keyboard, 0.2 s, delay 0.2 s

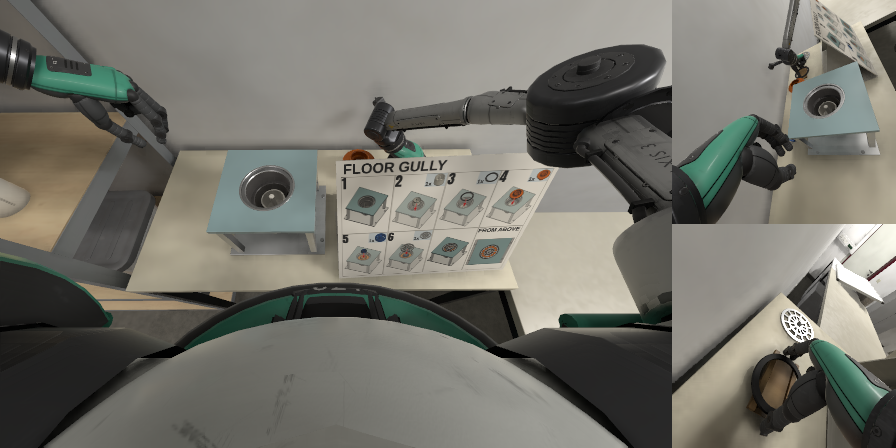R 202 553 450, 0 100 0, 100 0 6, 96, tips 15 -12 123, 24 106 124, 6 106 125, -10 40 66, -21 39 60. L -341 299 319, 0 100 0, -87 0 -49, 18, tips 15 -30 125, 24 -63 125, 7 -63 126, -10 -40 66, -22 -39 59. Base. Head 0 62. Camera 573, 0 90 43, 100 0 0

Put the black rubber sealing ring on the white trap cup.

R> x4 thumb 0 7 1 index 0 -7 1 middle 0 -4 0 L> x1
